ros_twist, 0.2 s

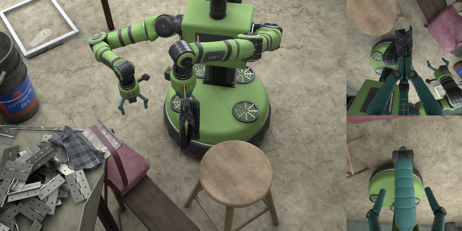R 353 -310 514, 0 0 -100, 0 -100 0, 102. L 487 -41 782, 0 0 -100, 70 -72 0, 4. Camera 1305 186 1872, -56 -19 -81, -23 97 -7

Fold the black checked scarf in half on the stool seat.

right_twist: {linear: {x: 0.000, y: 0.000, z: 0.000}, angular: {x: 0.00, y: 0.00, z: 0.00}}
right_gripper: {position: 0.102}
left_twist: {linear: {x: 0.000, y: 0.000, z: 0.000}, angular: {x: 0.00, y: 0.00, z: 0.00}}
left_gripper: {position: 0.000}
